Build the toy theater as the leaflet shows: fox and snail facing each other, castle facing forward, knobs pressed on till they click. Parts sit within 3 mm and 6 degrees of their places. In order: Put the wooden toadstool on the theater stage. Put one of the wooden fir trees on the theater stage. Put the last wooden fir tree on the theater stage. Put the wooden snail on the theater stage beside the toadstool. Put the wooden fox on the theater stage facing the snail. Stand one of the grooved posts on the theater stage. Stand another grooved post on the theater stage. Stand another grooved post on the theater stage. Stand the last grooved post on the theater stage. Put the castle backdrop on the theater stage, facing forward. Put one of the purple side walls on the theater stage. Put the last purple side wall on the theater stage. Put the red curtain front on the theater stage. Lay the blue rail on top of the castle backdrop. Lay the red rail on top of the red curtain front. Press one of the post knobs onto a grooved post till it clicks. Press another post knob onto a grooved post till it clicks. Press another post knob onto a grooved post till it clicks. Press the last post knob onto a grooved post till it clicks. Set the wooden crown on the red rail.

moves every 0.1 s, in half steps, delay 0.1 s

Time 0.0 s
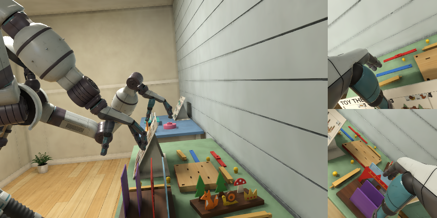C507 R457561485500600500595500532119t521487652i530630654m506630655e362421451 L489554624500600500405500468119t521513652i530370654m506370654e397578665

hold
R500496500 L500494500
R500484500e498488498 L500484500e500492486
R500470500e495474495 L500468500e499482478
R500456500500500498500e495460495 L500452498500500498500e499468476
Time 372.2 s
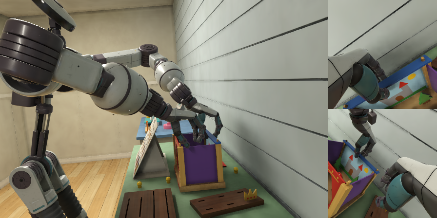C507 R522564502527595513585470542027t522534653i530581655m506581654e430482390 L552572559507600499400507499022t522468654i530425655m506425655e481463652

Lt500507500i500490499m500491500
Lt500508500i500488499m500488500
Lt500506500i500489500m500489500
Lt500502500i500494500
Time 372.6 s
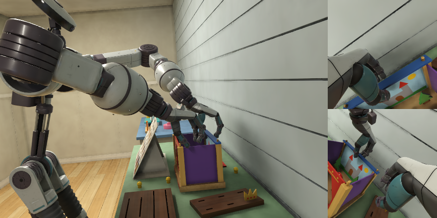C507 R522563502527595513585470542027t522534653i530581655m506581654e430482390 L552572559507600499400507499037t522474654i530416655m506416655e481463652

hold
Lt500498500
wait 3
L500496500
L500486500
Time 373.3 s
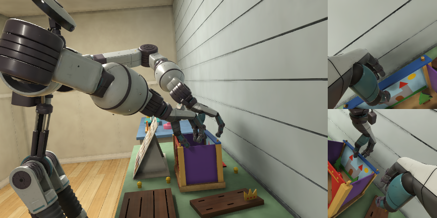C507 R522563502527595513585470542027t522534653i530581655m506581654e430482390 L552572559507600499400507499044t522475654i530410655m506410655e481463652

L500470500
L500454500
L502446510
L505446536502498502500
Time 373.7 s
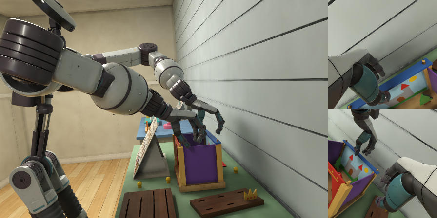C507 R522564502527595513585470542027t522534653i530581655m506581654e430482390 L552567559507600499400507499044t522475654i530410655m506410655e480460653

L508458564
L512474588500498504500e463474559
L516492602500498506500
L520496606500498506500
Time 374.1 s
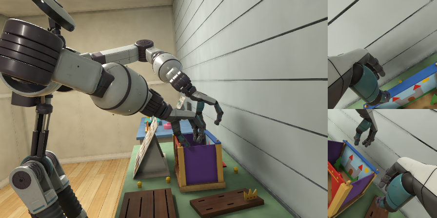C507 R522564502527595513585469542027t522534653i530581655m506581654e430482390 L553558570506600500400506498044t522475654i530410655m506410655e474453661

L522498602500498506500e459508563
L520502600500498504500e458528567
L518510600500498504500
L520514600
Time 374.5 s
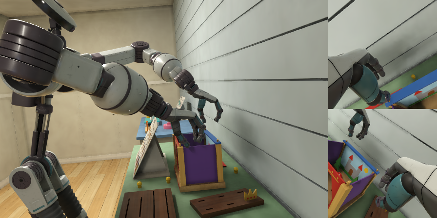C507 R522563502527595513585470542027t522534653i530581655m506581654e430482390 L557558590502600500400502497044t522475654i530410655m506410655e466455674

L524522595500498502500
L528534591
L532546585e481546530
L532554581e483556526
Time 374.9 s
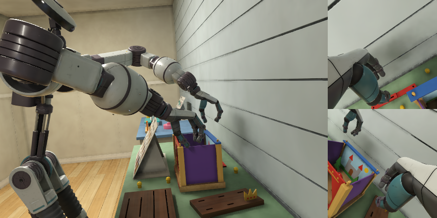C507 R522563502527595513585470542027t522534653i530581655m506581654e430482390 L562562610501600500400501496044t522475654i530410655m506410655e460459683

L530568575500500500500
L528580563
L519596544
L511598522
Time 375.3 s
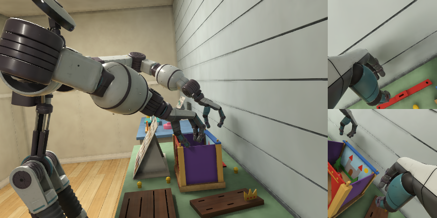C507 R522563503527595513585470542027t522534653i530581655m506581654e430481390 L568575625500600500400500496044t522474654i530410655m506410655e458470686

L506592506
L504588498
L500584496e518546480
L500572496
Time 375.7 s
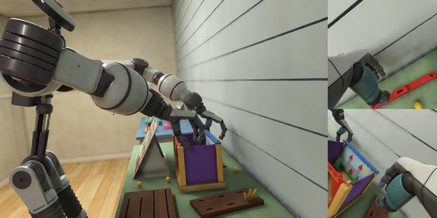C507 R522564502527595513585470542027t522534653i530581655m506581654e430482390 L570594628500600500400500496044t522474654i530410655m506410655e461481683

L498564498
L500554494
L502548494
L502538494
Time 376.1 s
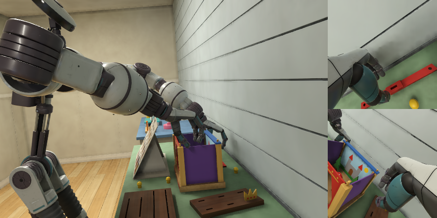C507 R522563502527595513585470542027t522534653i530581655m506581654e430482390 L570607627500600500400500496044t522474654i530410655m506410655e464489680

L500528496
L500512496
hold
hold
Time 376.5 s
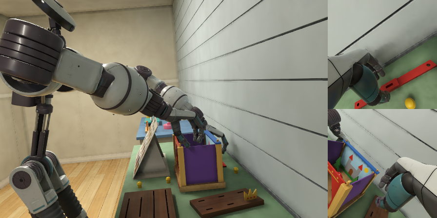C507 R522563502527595513585470542027t522534653i530581655m506581654e430482390 L570613626500600500400500496044t522474654i530410655m506410655e465493678

L498506500
L500514498
L500518498
L500516498
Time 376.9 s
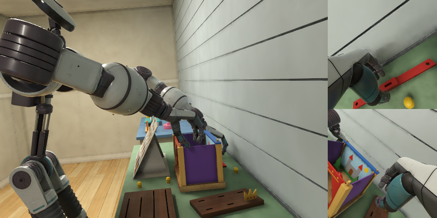C507 R522564502527595513585470542027t522534653i530581655m506581654e430482390 L570615626500600500400500496044t522474654i530410655m506410655e465494677

L500514498
L498516494
L498514494
L498512498
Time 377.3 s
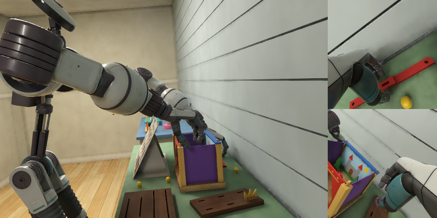C507 R522563502527595513585470542027t522534653i530581655m506581654e430482390 L570618625500600500400500496044t522474654i530410655m506410655e465496676

L500506500
hold
L500500500500502500500
hold
